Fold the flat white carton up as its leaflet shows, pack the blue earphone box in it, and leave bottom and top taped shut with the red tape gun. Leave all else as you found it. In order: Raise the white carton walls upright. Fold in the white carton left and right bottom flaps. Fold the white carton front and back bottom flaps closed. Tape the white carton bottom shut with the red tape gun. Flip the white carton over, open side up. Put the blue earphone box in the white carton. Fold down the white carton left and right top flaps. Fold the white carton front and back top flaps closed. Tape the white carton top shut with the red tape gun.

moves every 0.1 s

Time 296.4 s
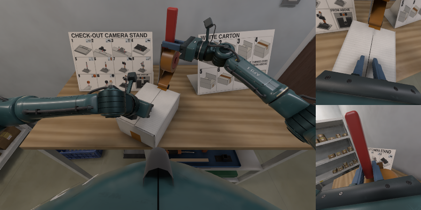C549 R505556382411499546546504589022e595569294 L487600336531575559589499455024e396561293 E500548

R497497492501500499500
R495496489503500498500
R492496486503499498500
R491498483503499498500e505501496
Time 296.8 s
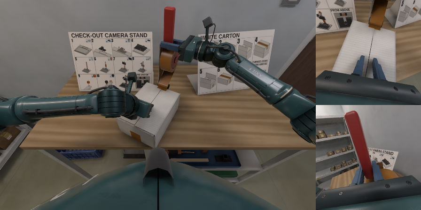C549 R503554378411499546546496589022e598568293 L487600336531575559589499455024e396561293 E500548

R491501482504499498500
R491503483504499498500
R492504486505500497500
R493504487504500497500
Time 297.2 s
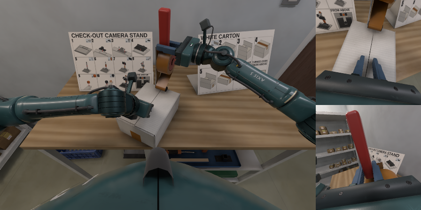C549 R499553370411499545545488588022e600568291 L487600336531575559589499455024e396561293 E500548

R495505491503500498500
R497505495
R498505498501500499500
hold
